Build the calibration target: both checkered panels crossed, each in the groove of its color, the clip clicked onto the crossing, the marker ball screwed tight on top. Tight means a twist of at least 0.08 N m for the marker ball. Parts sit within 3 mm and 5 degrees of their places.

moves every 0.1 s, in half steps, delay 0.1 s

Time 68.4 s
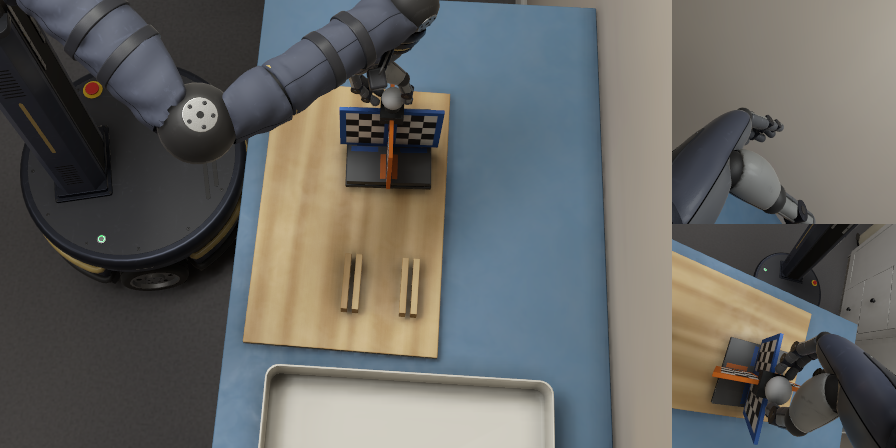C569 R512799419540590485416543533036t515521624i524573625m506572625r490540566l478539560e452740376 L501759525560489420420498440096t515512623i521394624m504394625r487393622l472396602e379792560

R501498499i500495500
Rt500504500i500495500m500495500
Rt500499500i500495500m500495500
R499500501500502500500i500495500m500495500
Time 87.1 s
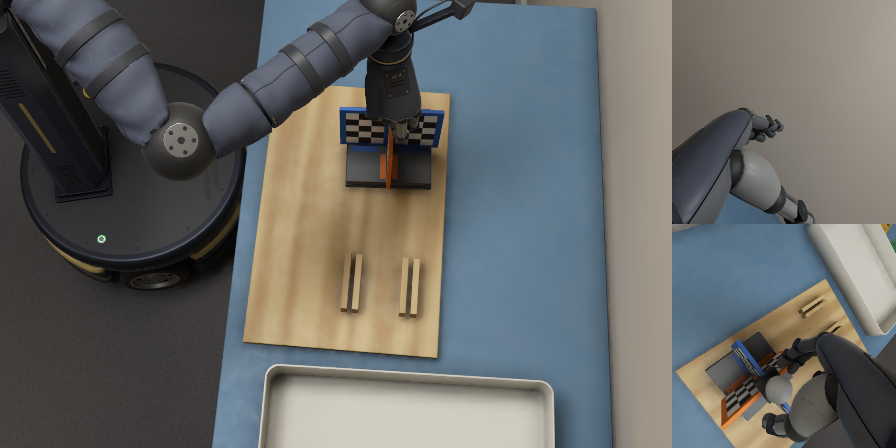C569 R513799418488591540526542413058t514510624i524582625m506583626r490539562l479540557e445749375 L501759524560489420420498440096t515512623i521394624m504394625r487393622l472396602e379792560

Rr500501503l500499502
Rr500500502
Rl501500501
R499484501
R499454501
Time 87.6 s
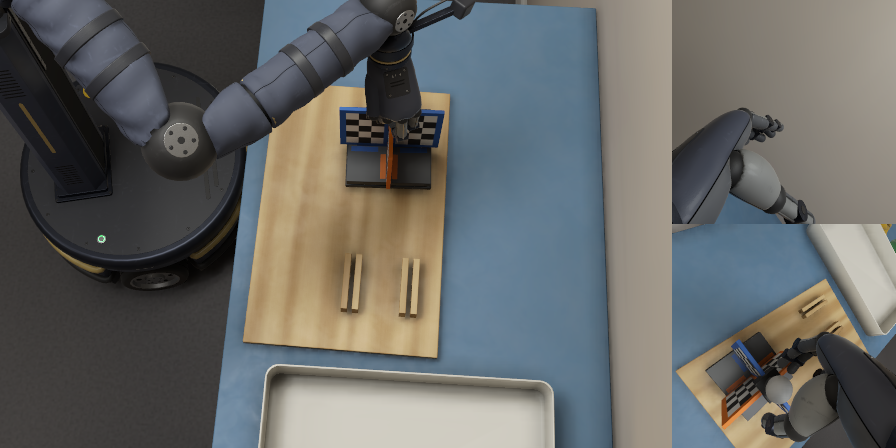C569 R513799418488591540526542413057t515510624i524582625m506583626r490540566l479539559e446749374 L501759524560489420420498440096t515512623i521394624m504394625r487393622l472396602e379792560

R485434487500504500500
R457430461500512500500
R432440438500520500500e448456434
R420454425500522500500
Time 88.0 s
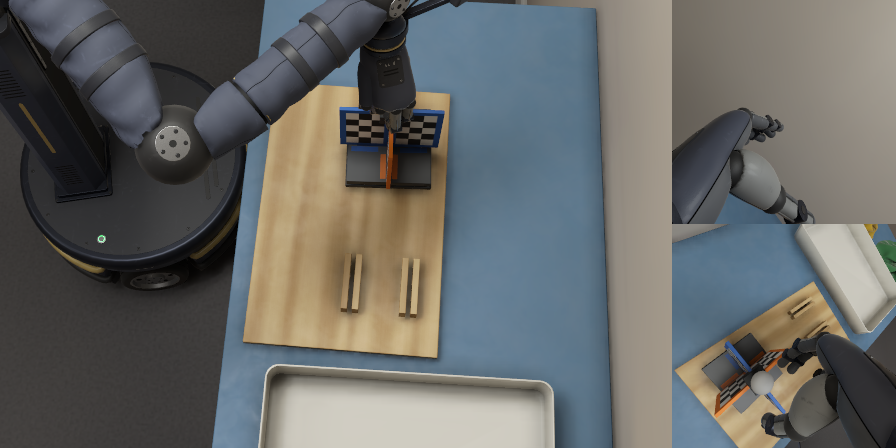C569 R507786413491591541521542412057t515510624i524583625m506583626r490540566l479539559e440742366 L502759525560489420420497440096t515512623i521394624m504394625r487393622l472396602e379793560

R424468429501520501500
R440480446500516503500
R463488467500510503500
R485496487
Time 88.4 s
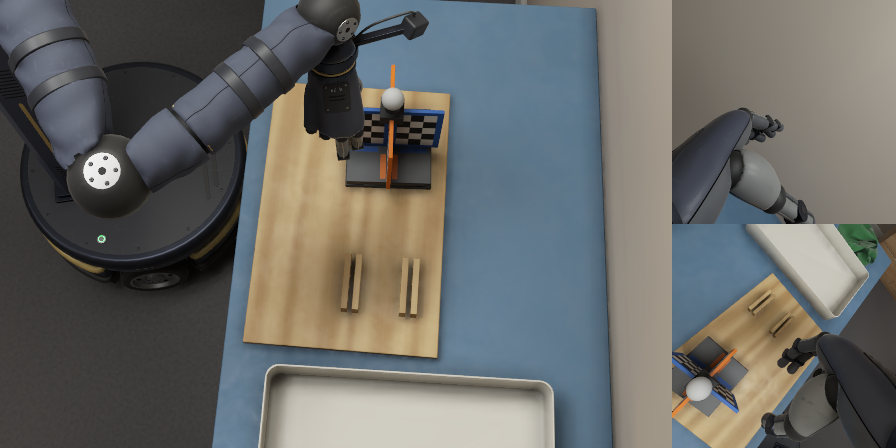C569 R493780399496591541508542409057t515510624i524583625m506583626r490540566l479539559e427732355 L501759524560489420420498440096t515512623i521394624m504394625r487393622l472396602e379793560

R497500497500502500500
hold
hold
hold
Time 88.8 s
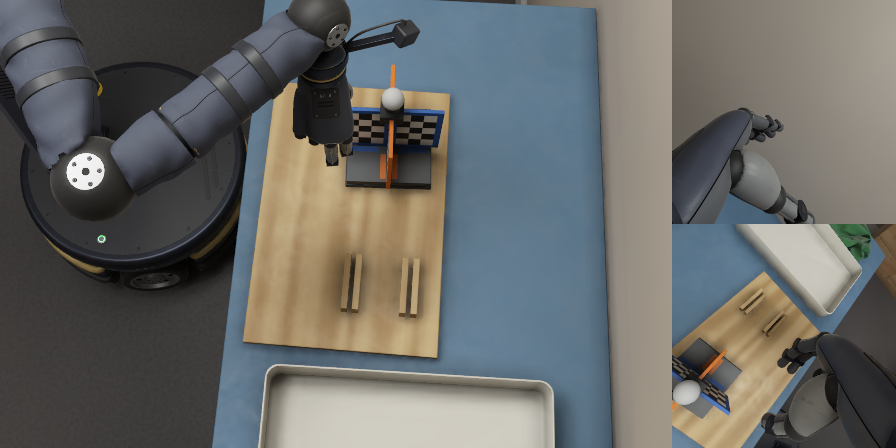C569 R492779398497591542507542410057t515510624i524583625m506583626r490540566l479539559e426732354 L501759525560489420420498440096t515512623i521394624m504394625r487393622l472396602e379793560

hold
hold
hold
hold
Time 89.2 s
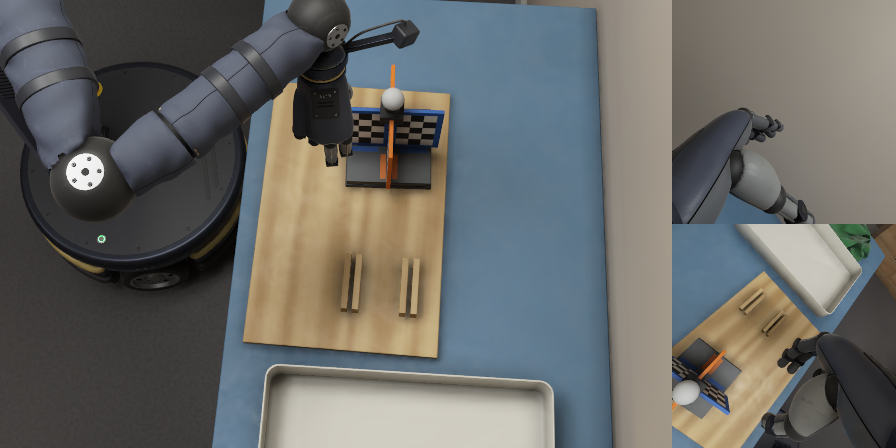C569 R492779398497591542507542409057t515510624i524583625m506583626r490540566l479539559e426732354 L501759525560489420420498440096t515512623i521394624m504394625r487393622l472396602e379793560

hold
hold
hold
hold
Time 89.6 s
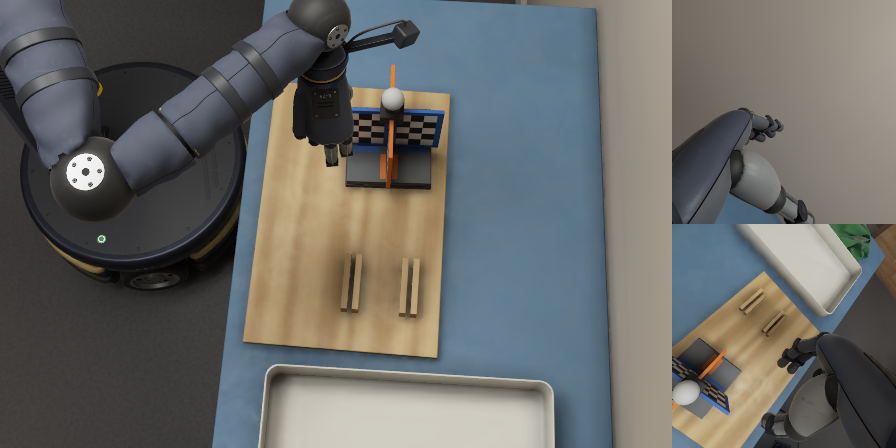C569 R492779398497591542507542409057t515510624i524583625m506583626r490540566l479539559e426732354 L501759524560489420420498440096t515512623i521394624m504394625r487393622l472396602e379793560

done
